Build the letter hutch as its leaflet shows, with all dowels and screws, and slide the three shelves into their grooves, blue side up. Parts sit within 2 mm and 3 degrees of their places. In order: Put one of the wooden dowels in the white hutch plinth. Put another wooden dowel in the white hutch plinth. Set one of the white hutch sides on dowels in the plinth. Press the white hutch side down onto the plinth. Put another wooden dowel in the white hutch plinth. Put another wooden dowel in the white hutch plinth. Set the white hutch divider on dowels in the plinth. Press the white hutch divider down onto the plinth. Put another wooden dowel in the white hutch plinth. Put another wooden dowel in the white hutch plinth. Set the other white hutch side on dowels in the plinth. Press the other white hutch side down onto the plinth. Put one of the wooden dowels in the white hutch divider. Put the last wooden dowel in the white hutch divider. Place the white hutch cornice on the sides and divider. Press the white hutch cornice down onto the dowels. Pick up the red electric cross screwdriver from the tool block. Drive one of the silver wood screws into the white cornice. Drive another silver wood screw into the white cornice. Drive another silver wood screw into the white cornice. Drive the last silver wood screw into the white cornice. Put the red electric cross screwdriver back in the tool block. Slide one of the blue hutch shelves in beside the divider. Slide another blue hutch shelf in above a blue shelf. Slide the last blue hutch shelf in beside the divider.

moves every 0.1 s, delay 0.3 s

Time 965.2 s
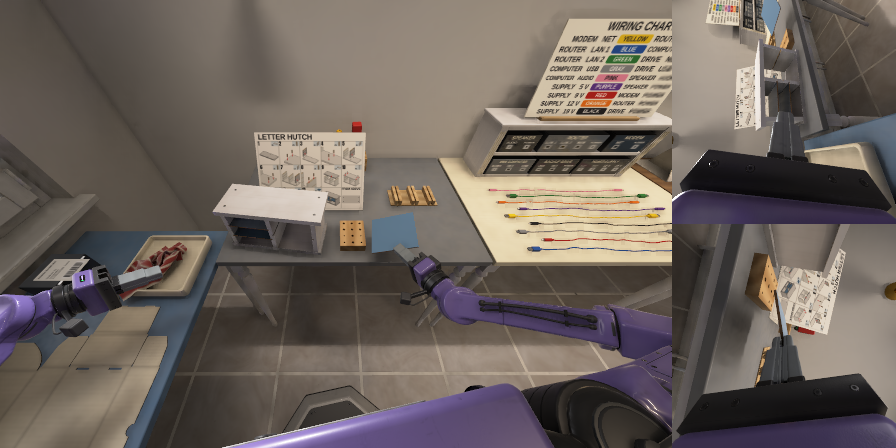C548 R543638349457519588464407503003e628580266 L391622322573531561476595480000e367589208 E490548

R464503476501500507500e478516537
R465503476501500508500
R466503475501500508500
R466503476501500508500
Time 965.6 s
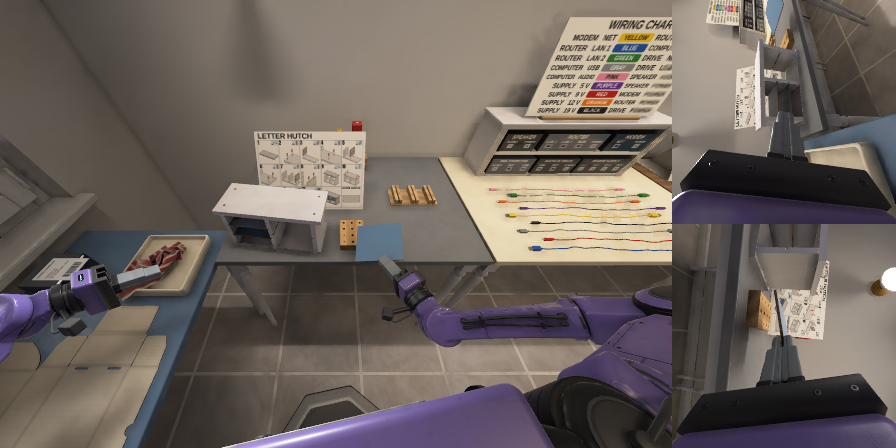C548 R528638339455512589477403501003e621585282 L391621322573531561476595480000e367589207 E490548

R466503477501500507500
R466503477501500507500
R466503477501501507500
R465503478500501508500
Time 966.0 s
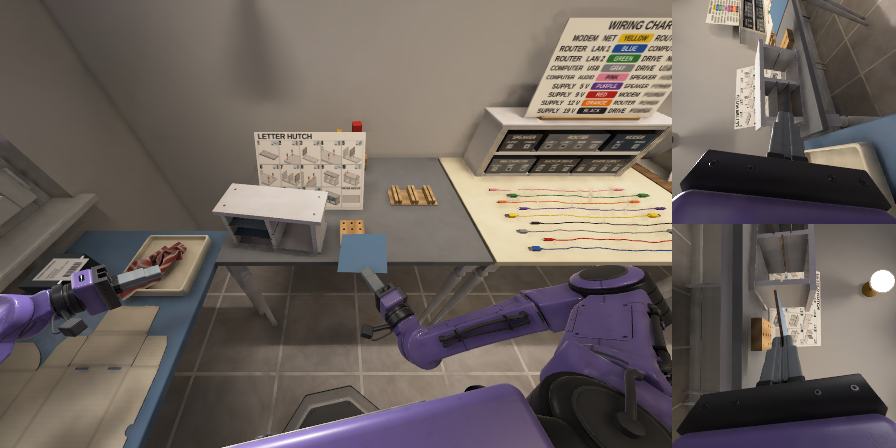C548 R517639331455507589485401501003e613591291 L391621322573531561476595480000e367589207 E490548

R464502481500500507500
R464502488500500505500e466529507
R463503495
R461504501
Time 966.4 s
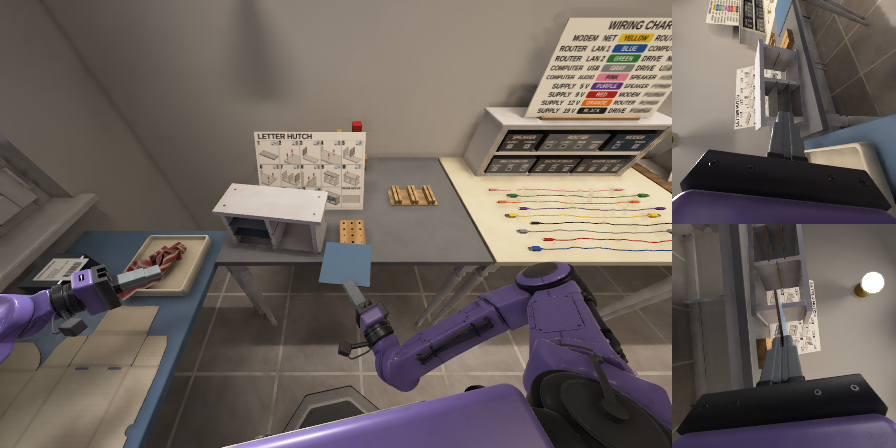C548 R504641323455502589495400500003e600603299 L391621322573531561476595480000e367589207 E490548

R460504505
R460503508
R460502509500499500500
R460502510
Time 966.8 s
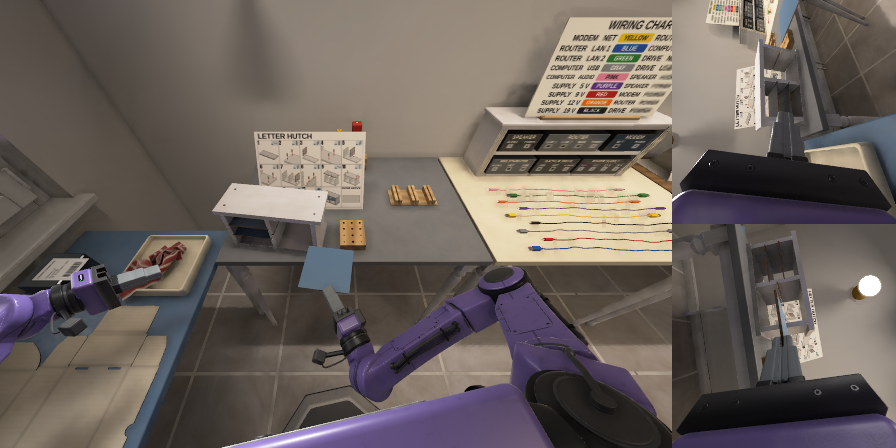C548 R489642320456500590500400500003e583613303 L391621322573531561476595480000e367589207 E490548

R460501511e467506504
R464502514500498500500
R468502517500497500500
R476501515
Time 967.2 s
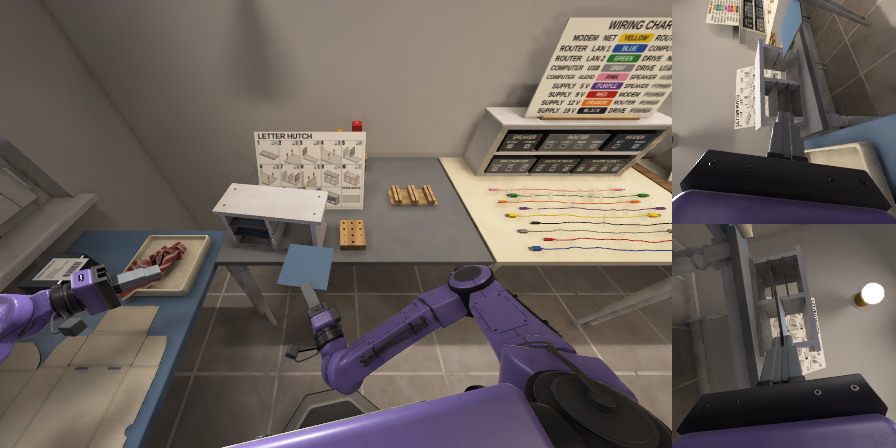C548 R475643323455500590500400500003e573616305 L391621322573531561476595480000e367589207 E490548

R484500511500498500500
R492500506
hold
hold
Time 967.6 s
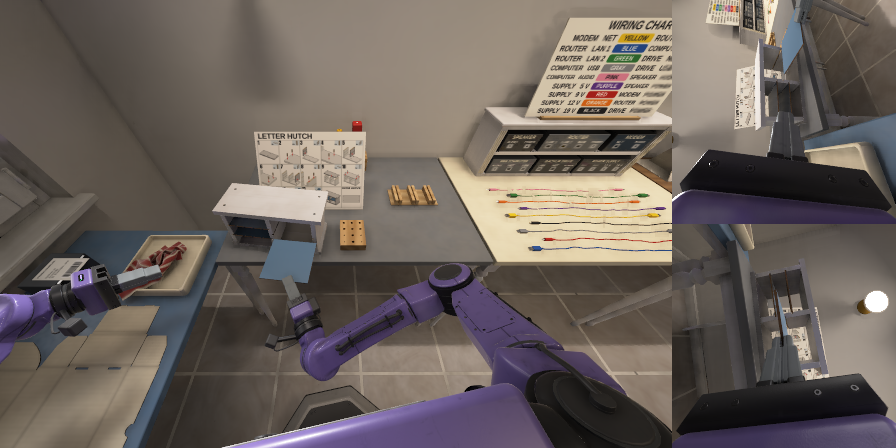C548 R463643329454500589500400500003e563616307 L392621322573531561476595480000e368589207 E490548

R501500500
hold
hold
hold
R501499502
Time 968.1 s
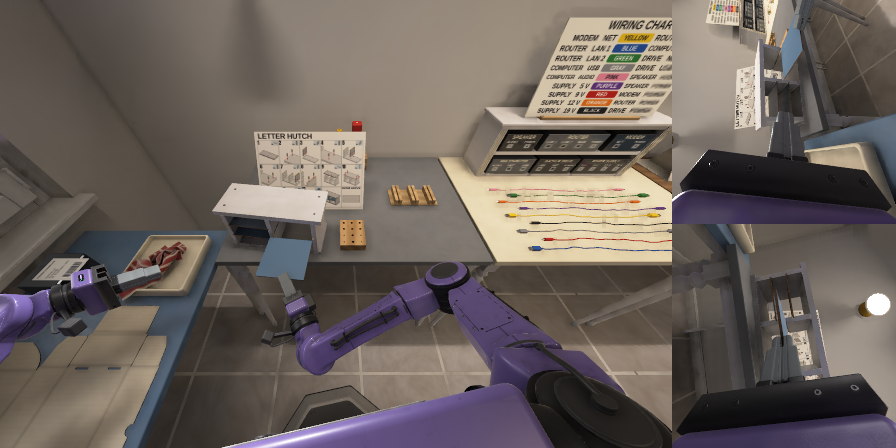C548 R461643331453500588500400500003e562615307 L391621322573531561476595480000e367589207 E490548

R502499503
R502499504
R502500504
hold
R501499503
hold
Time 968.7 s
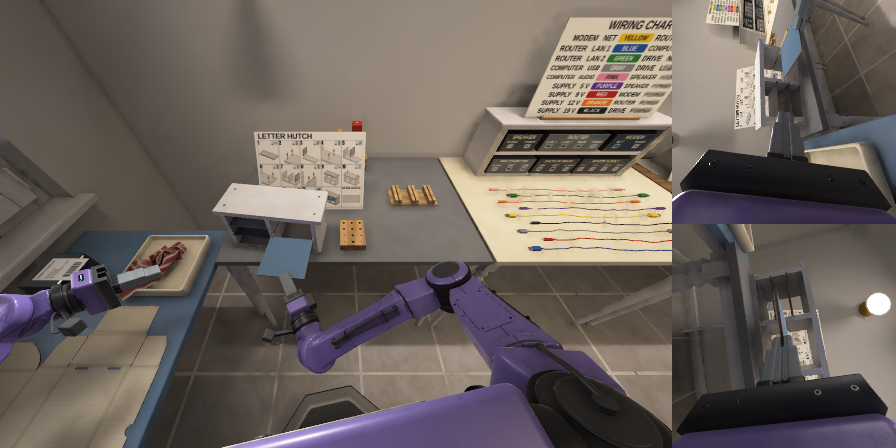C548 R461643331453500588500400500003e563615308 L391621322573531561476595480000e367589207 E490548

R500499502
R500500501
R501500501
R501500501
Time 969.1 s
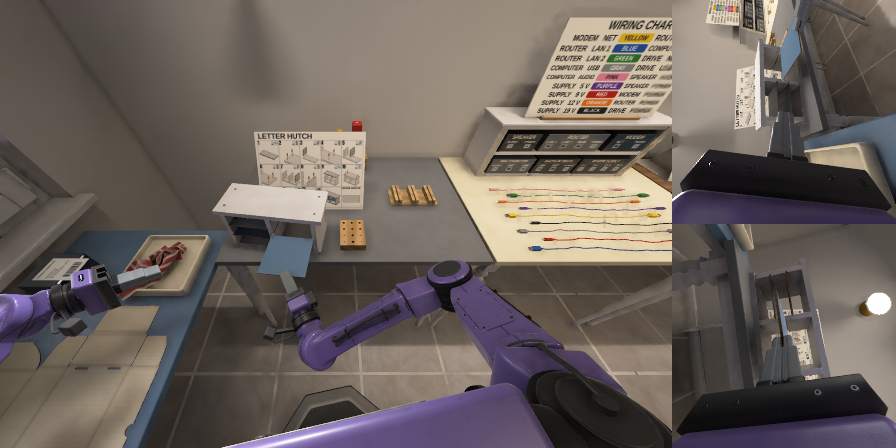C548 R462643333453500588500400500003e563614308 L391621322573531561476595480000e367589207 E490548

R501500501
hold
hold
hold
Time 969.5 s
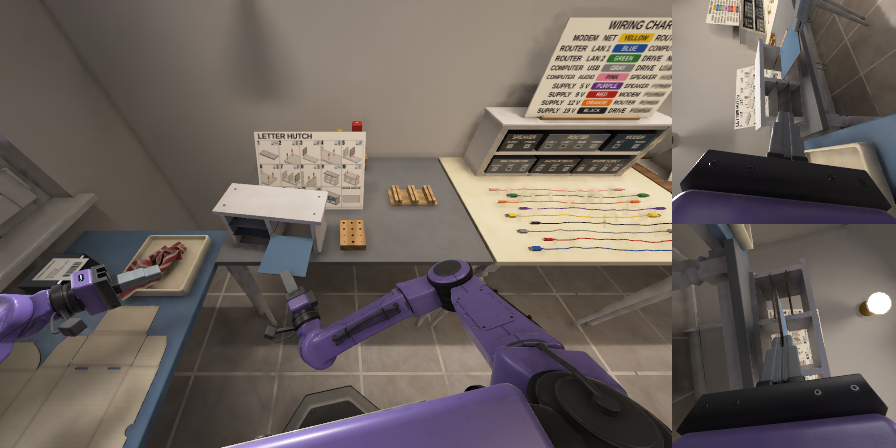C548 R462643333453500588500400500003e563614308 L391621322573531561476595480000e367589207 E490548

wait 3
R500500501
R501500502
hold
hold
R500500501
hold
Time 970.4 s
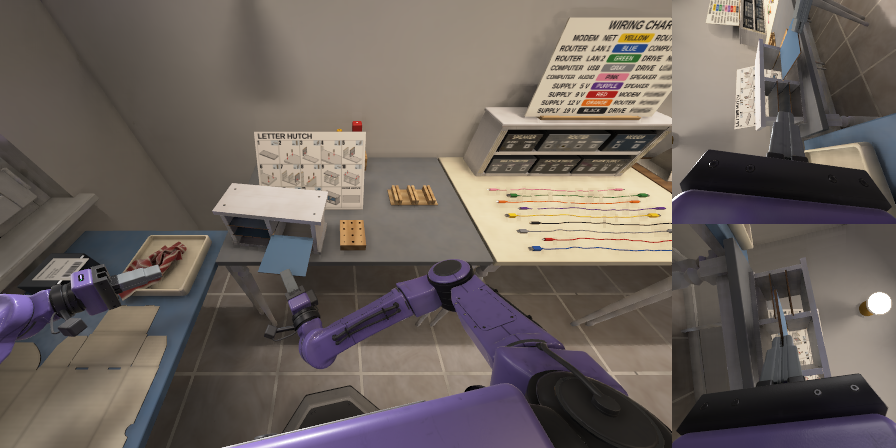C548 R462643334452500588500400500003e564614308 L391621322573531561476595480000e368589207 E490548

R500499502
hold
R500499502
R500500502
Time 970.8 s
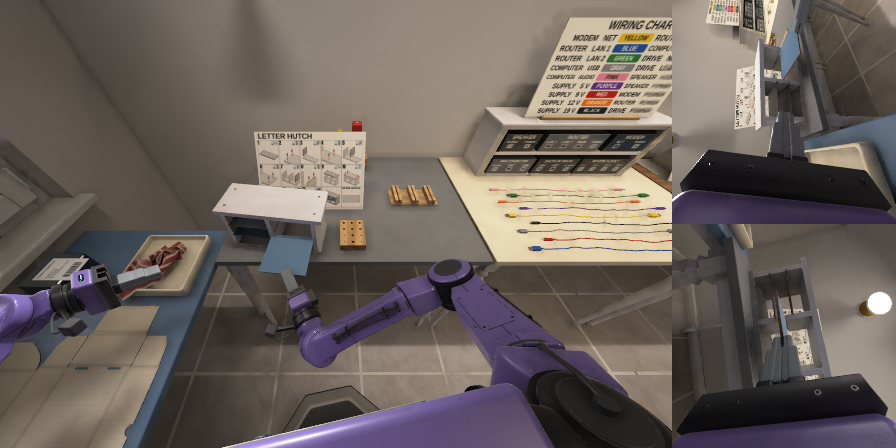C548 R462643334453500588500400500003e563614308 L391621322573531561476595480000e367589207 E490548

R500500502
R500500502
R500499503500501500500
R499499503
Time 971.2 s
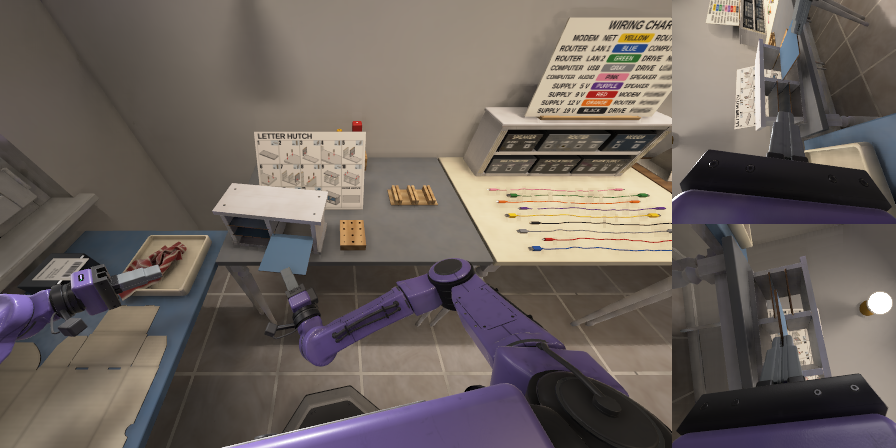C548 R462643335453500588500400500003e563613308 L391621322573531561476595480000e367589207 E490548

R499499503
R500499503501501500500
R500499504
R500500504
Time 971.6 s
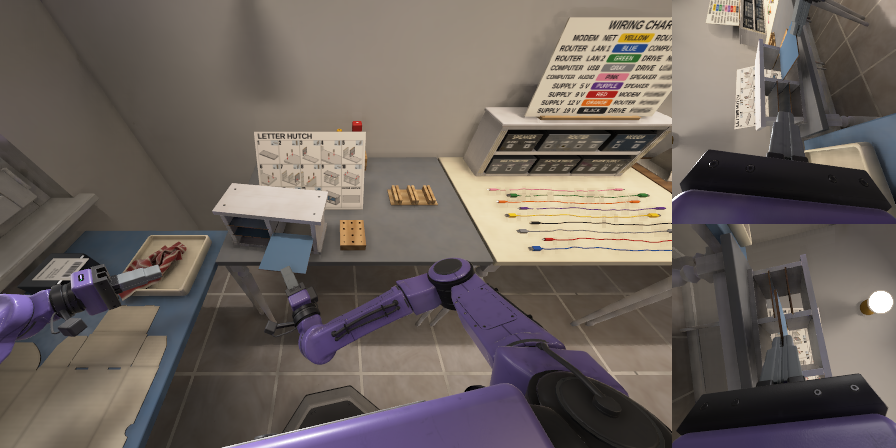C548 R462643336453500589500400500003e563613309 L391621322573531561476595480000e367589207 E490548

R500500504500501500500
R500500503
R500500503500501500500
R500500504
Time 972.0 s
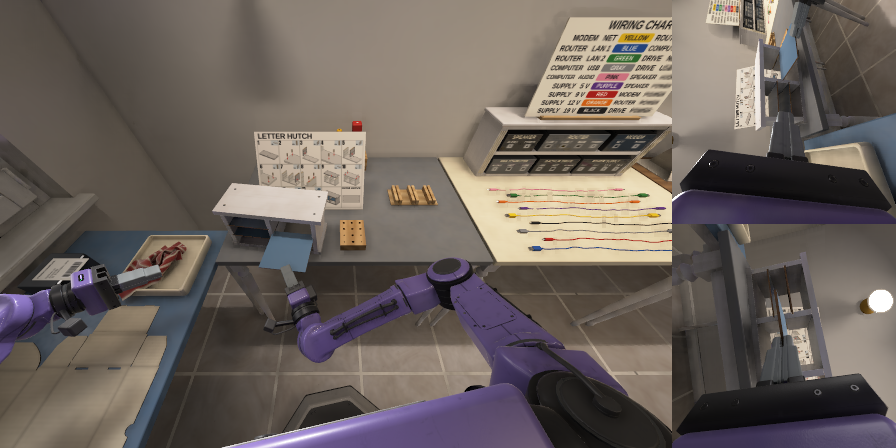C548 R462643337454500589500400499003e562613309 L391621322573531561476595480000e367589207 E490548

R500500505
R500499505
R501499505
R501499505
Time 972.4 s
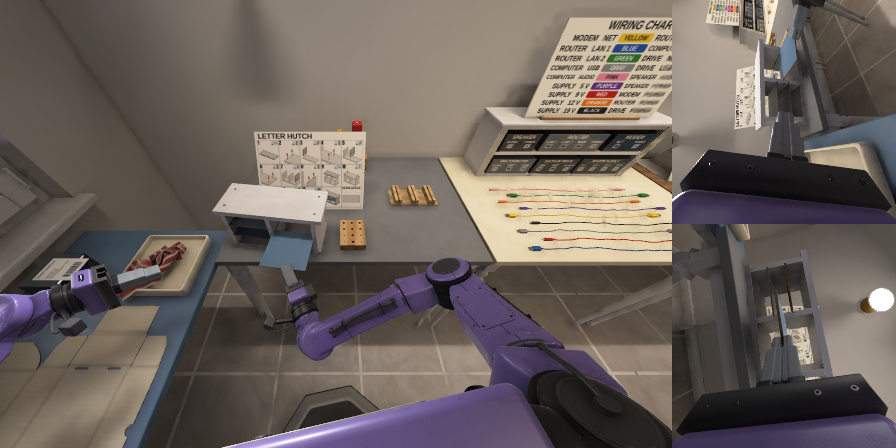C548 R462643338455500589500400500003e562613309 L391621322573531561476595480000e367589207 E490548

R501500505
R501500505
R501500505
R500500504
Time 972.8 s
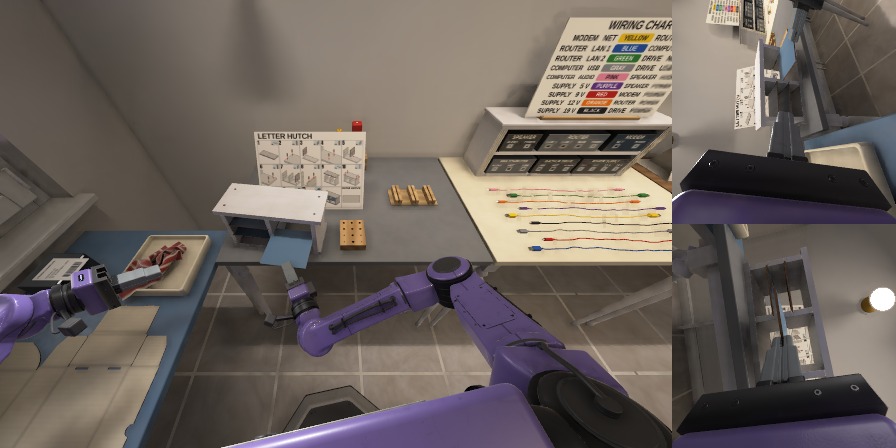C548 R462643340455500589500400500003e562612309 L391621322573531561476595480000e367589207 E490548

hold
R500500501
hold
hold
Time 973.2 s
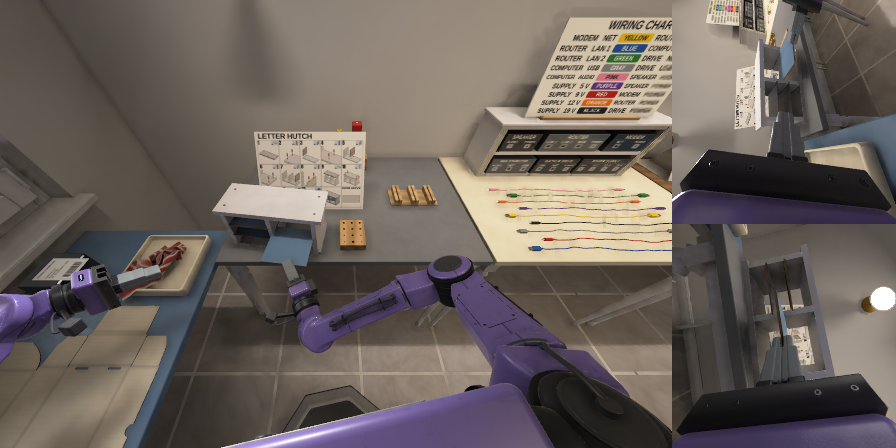C548 R462643342455500589500400500003e563612309 L391621322573531561476595480000e367589207 E490548

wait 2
R500499501
R501499503
R501499505e502502499
R501500506
R501500506
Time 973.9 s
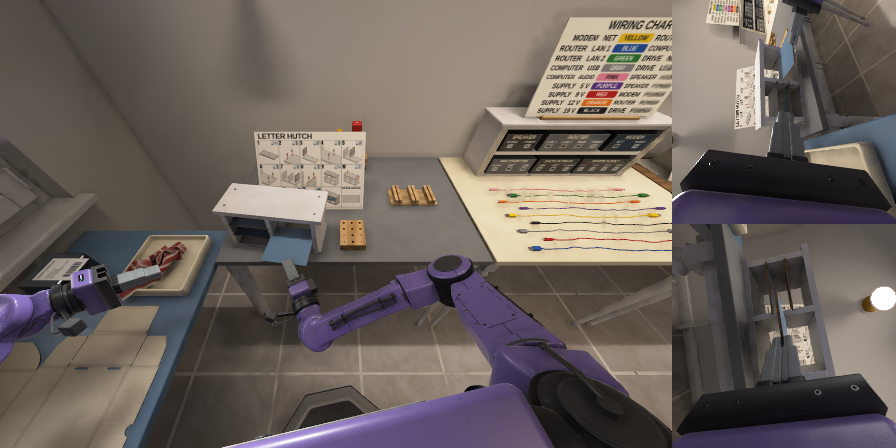C548 R462643343455500589500400500003e563611310 L391621322573531561476595480000e367589207 E490548

R501500506
R501500506
R501500506
R501500506
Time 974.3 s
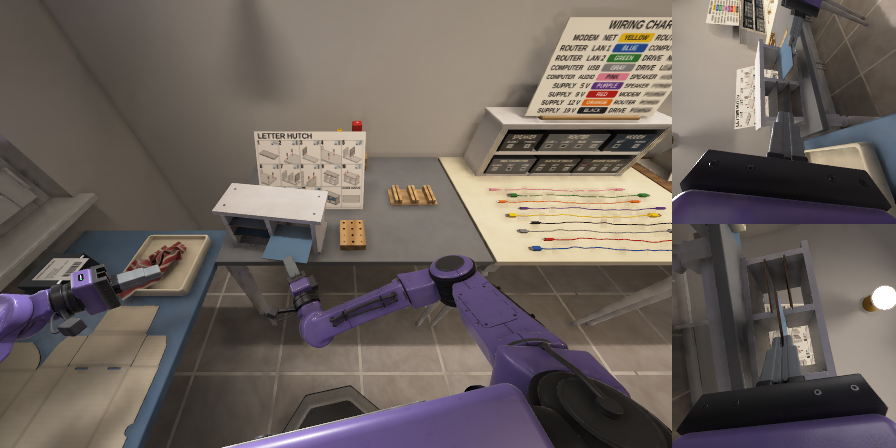C548 R462643345455500589500400500003e564611310 L391621322573531561476595480000e367589207 E490548

R501500507
R501499507
R501499506
R501499506
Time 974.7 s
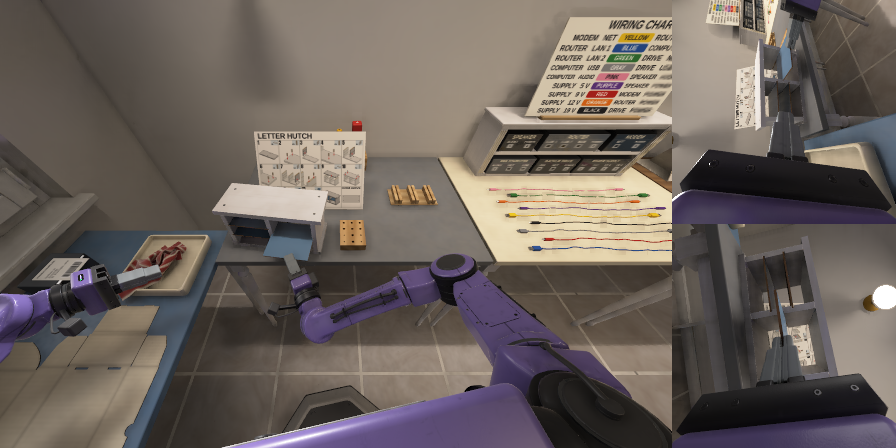C548 R463643347455500589500400500003e564611310 L391621322573531561476595480000e367589207 E490548

R501499506
R501500507
R502500507
R502500507
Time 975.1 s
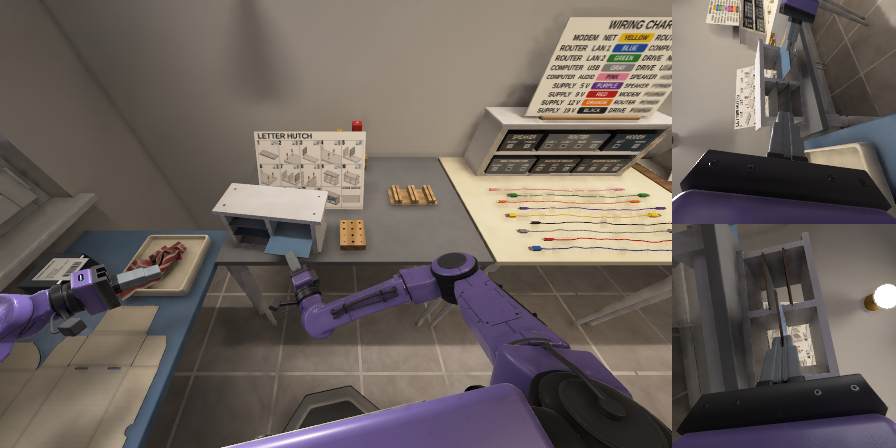C548 R463643350455500589500400500003e564610310 L391621322573531561476595480000e367589207 E490548

R502499506
R501499506
R501499506
R500499506
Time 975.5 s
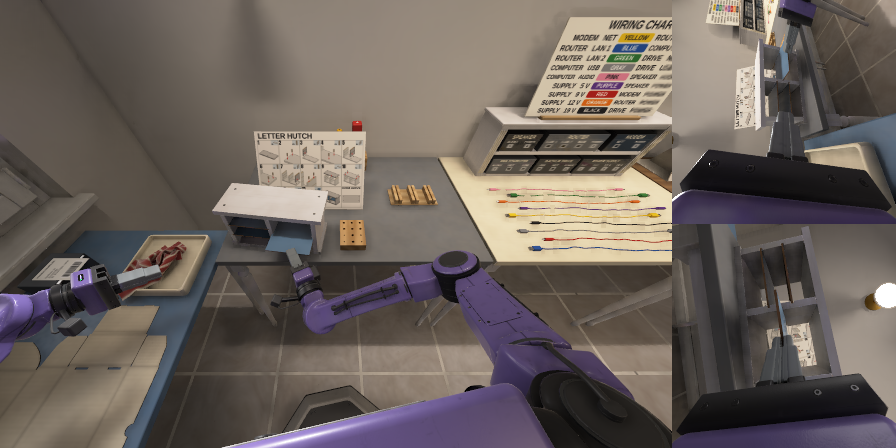C548 R464643352455500589500400500003e565609311 L391621322573531561476595480000e368589207 E490548

R501500506
R501500507
R501500507
R501500507
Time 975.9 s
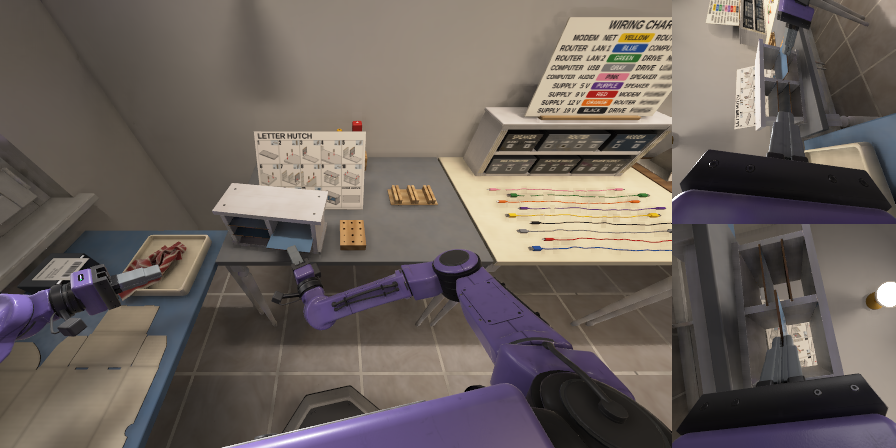C548 R464643355455500589500400500003e565608311 L391621322573531561476595480000e368589207 E490548

R500499506
R501499506
R501499506
R501499506
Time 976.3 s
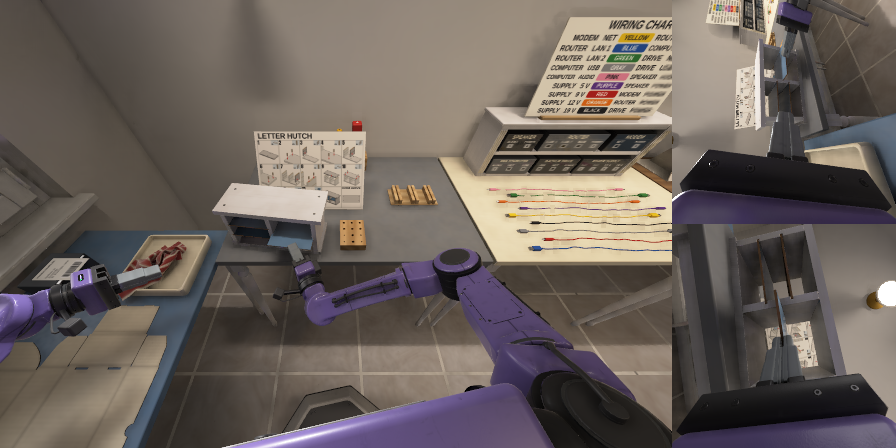C548 R464643357455500589500400500003e565608311 L391621322573531561476595480000e367589207 E490548

R501499507
R501500507
R502500507
R501500506
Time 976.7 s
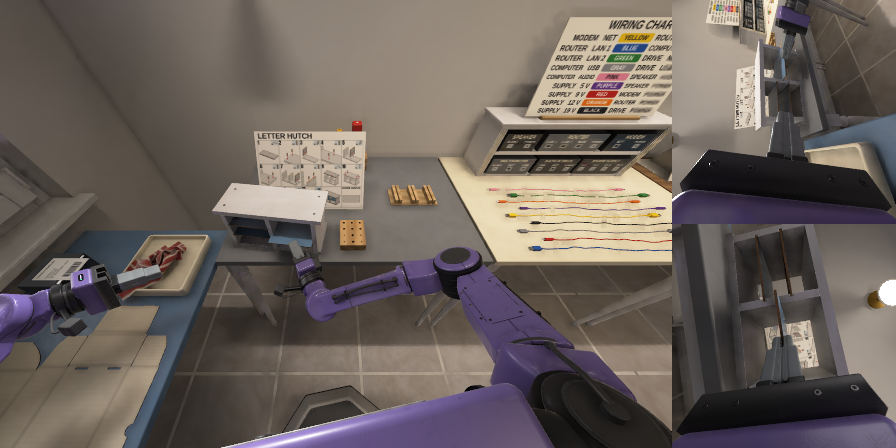C548 R464643360455500589500400500003e565607312 L391621322573531561476595480000e367589207 E490548

R501500505
R501500506
R502499506
R502499507
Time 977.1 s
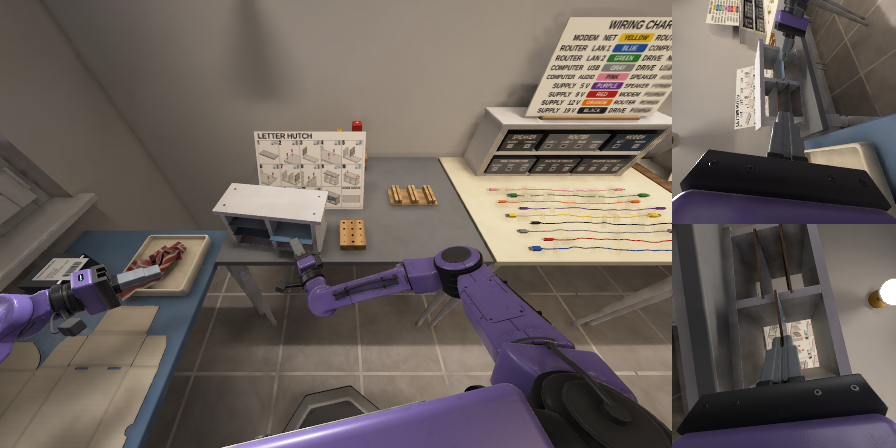C548 R465643362455500589500400500003e565607312 L391621322573531561476595480000e368589207 E490548

R501499506e501502499
R501499507
R501499506
R501499505
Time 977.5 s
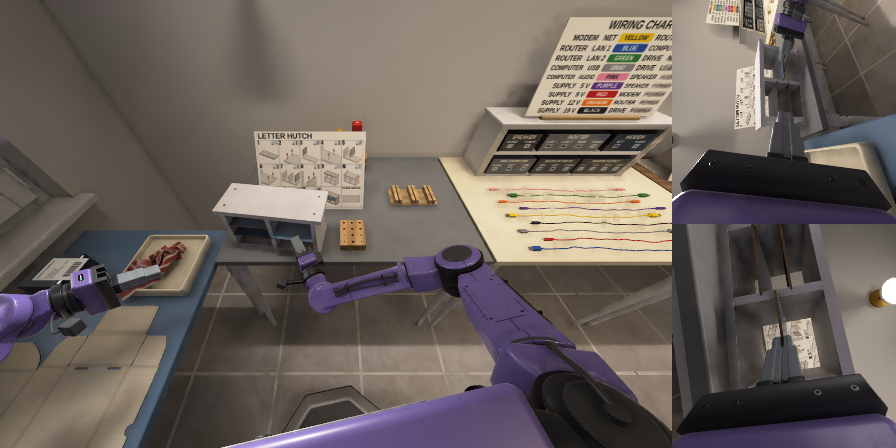C548 R465643364455500589500400500003e565606312 L391621322573531561476595480000e368589207 E490548

R500499504
R501500504
R501500503
R501500502
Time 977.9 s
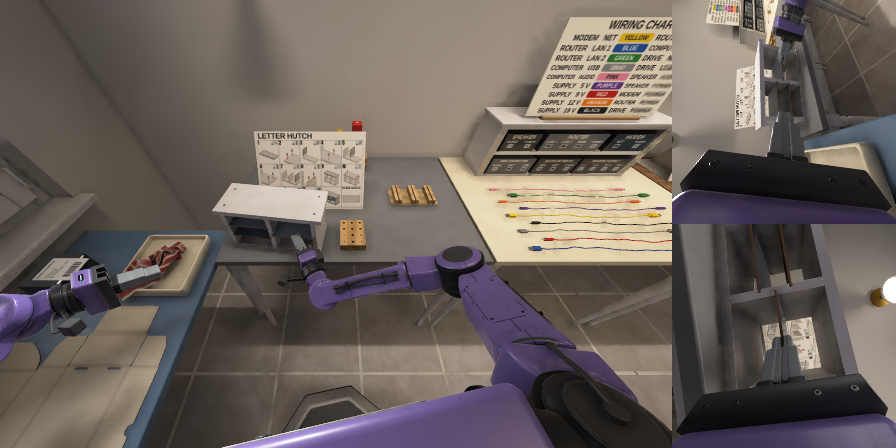C548 R466643366455500589500400500003e566606312 L391621322573531561476595480000e368589207 E490548

hold
R500500501
hold
hold
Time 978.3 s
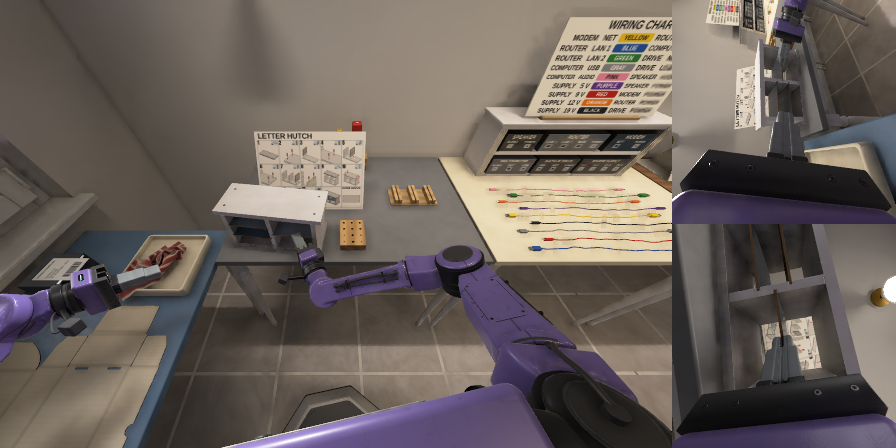C548 R466643367455500589500400500003e565606312 L391621322573531561476595480000e367589207 E490548

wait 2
R501500500500500500514
R501500500500500500512
hold
R500500500
hold
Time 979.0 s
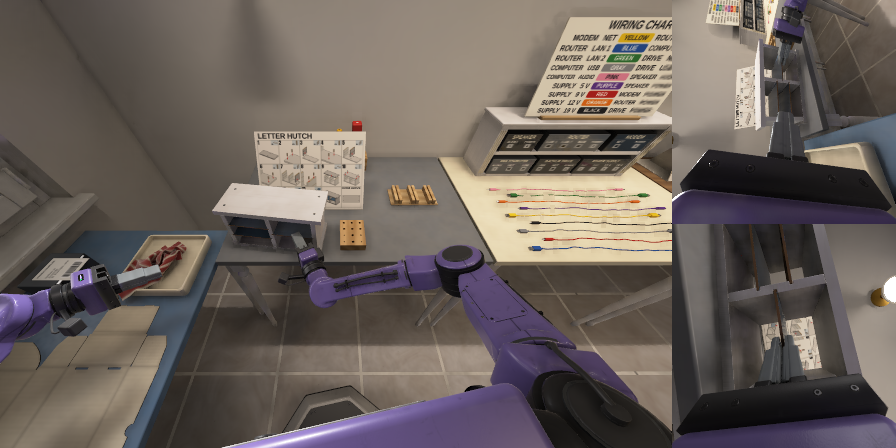C548 R466643368455500589500400500016e566606312 L391621322573531561476595480000e368589207 E490548

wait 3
R501500496 L500500500500500500514
R501499491 L500500500500500500517
R503500483
R504500476500501500510 L500499500500500500520
R506499470
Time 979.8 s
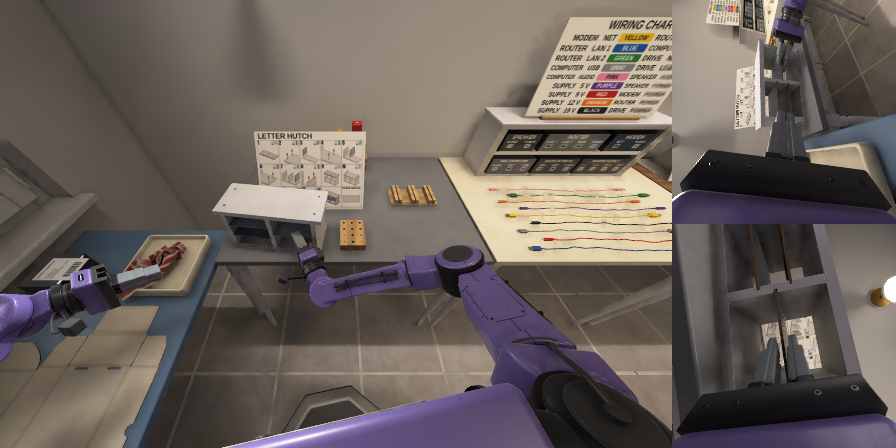C548 R466643367455500589500400500015e566606312 L391621322573531561476595480017e367589207 E490548

R506497468500500500522e509506495 L501500500500500500520
R507494467
R506492467500500501522 L501500500500500500520
R506491466
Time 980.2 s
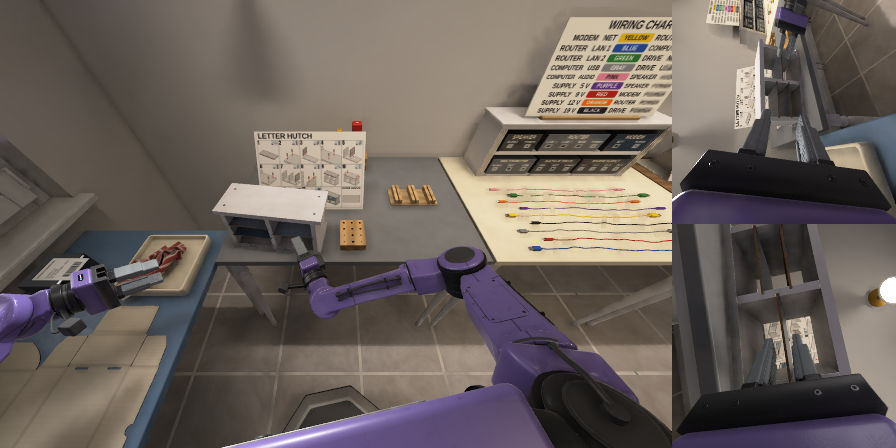C548 R467643359456500590500400500025e567607312 L391621322573531561476595480037e367589207 E490548

R505492466501500500519 L500500500500500500513
R505492468
R505491471500500500506 L500500500500500500504
R503493478
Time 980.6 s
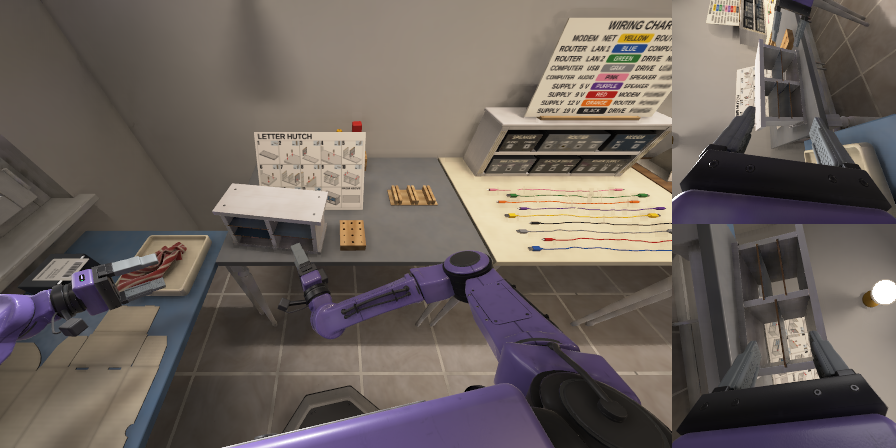C548 R470641345455500589500400500084e571609310 L392621322573531561476595480090e367589208 E490548

R501495485e501507496
R500498493e500506497
hold
hold
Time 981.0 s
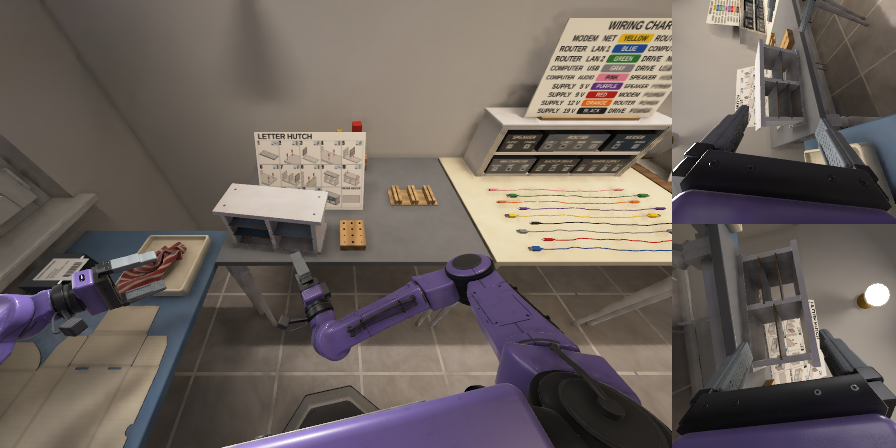C548 R471638335455500589500400500094e572610309 L392621322573531561476595480094e367589208 E490548

hold
hold
hold
hold
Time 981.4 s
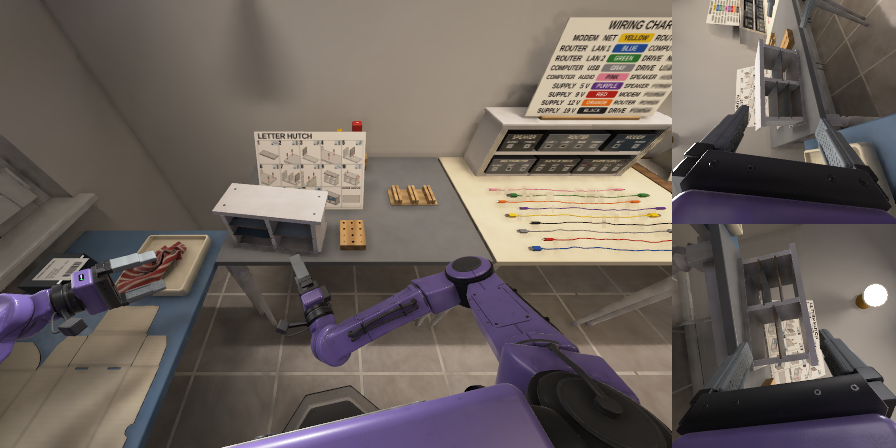C548 R471637334455500589500400500094e572611308 L392621322573531561476595480094e367589208 E490548

hold
hold
hold
hold
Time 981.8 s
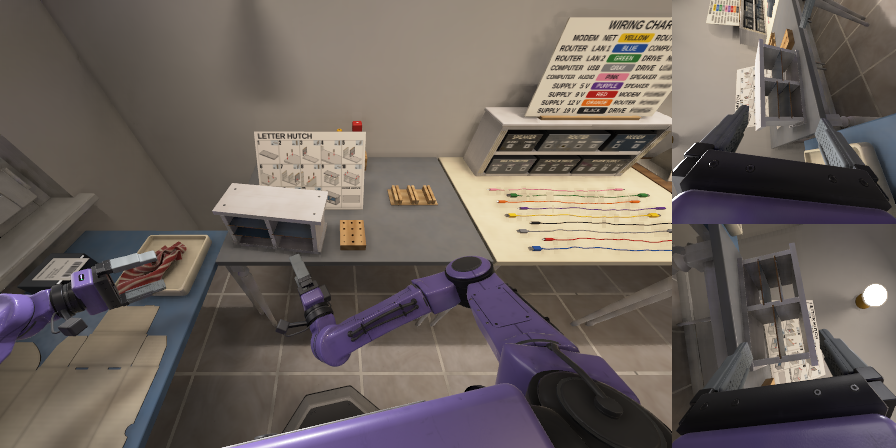C548 R471637334455500589500400500094e572611308 L392621322573531561476595480094e367589208 E490548

hold
hold
hold
hold
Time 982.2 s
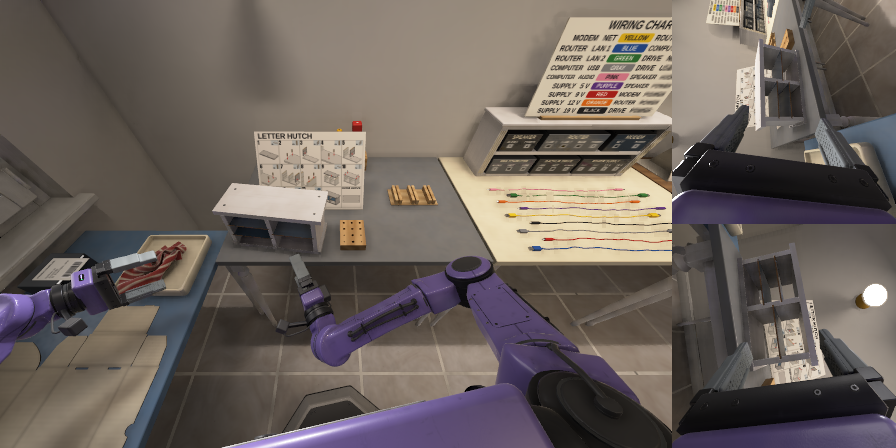C548 R471637334455500589500400500094e572611308 L392621322573531561476595480094e367589208 E490548

done
